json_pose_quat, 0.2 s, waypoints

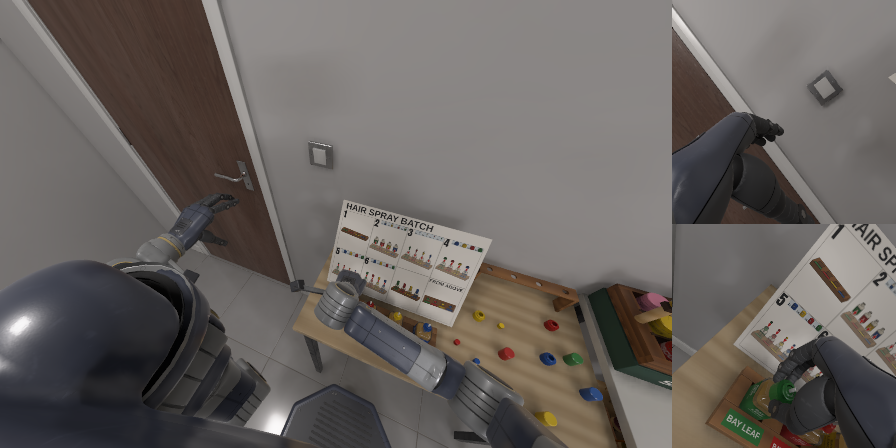R 377 124 102, 0 0 -100, 100 8 0, 20, tips 15 30 124, 24 63 125, 6 67 126, -10 41 57, -21 41 52. L 365 453 292, 71 1 -71, -71 -1 -71, 96, tips 15 12 123, 21 -106 124, 4 -106 125, -13 -107 122, -28 -104 102. Base. Camera 105 33 732, 62 26 -74, 39 -92 0
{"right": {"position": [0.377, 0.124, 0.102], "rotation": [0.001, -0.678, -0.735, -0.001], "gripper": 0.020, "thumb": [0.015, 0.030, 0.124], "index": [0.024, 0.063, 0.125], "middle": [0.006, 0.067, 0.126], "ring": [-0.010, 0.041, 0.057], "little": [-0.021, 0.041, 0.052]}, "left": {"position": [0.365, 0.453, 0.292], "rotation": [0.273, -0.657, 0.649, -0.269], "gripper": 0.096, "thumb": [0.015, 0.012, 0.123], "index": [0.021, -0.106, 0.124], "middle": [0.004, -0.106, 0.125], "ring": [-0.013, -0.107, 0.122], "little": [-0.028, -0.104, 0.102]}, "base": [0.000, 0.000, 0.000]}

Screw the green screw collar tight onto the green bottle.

{"right": {"position": [0.376, 0.124, 0.102], "rotation": [-0.003, -0.782, -0.623, 0.002], "gripper": 0.005, "thumb": [0.019, 0.062, 0.110], "index": [0.021, 0.049, 0.120], "middle": [0.006, 0.047, 0.117], "little": [-0.021, 0.040, 0.052]}, "left": {"rotation": [0.273, -0.656, 0.650, -0.269]}}
